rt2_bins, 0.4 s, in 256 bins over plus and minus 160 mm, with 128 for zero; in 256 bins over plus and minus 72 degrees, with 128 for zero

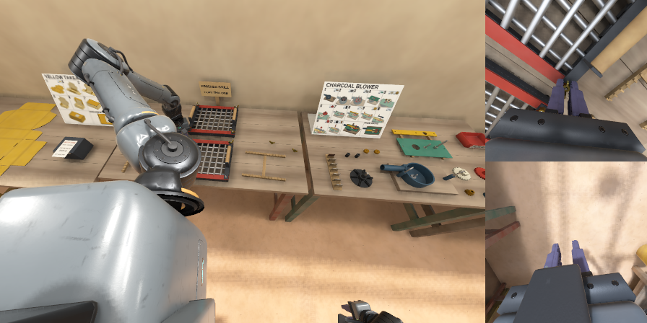R 554 -130 771, 0 -1 -100, 0 -100 1, 24. L -113 711 881, 0 0 -100, -94 -34 0, 13. Base. Head 85 58. Camera 166 69 1604, 5 53 -85, 100 -9 0

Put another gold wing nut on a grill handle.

0 128 128 128 128 128 128 190 128 129 128 128 128 100 255 128 128 128 128 128
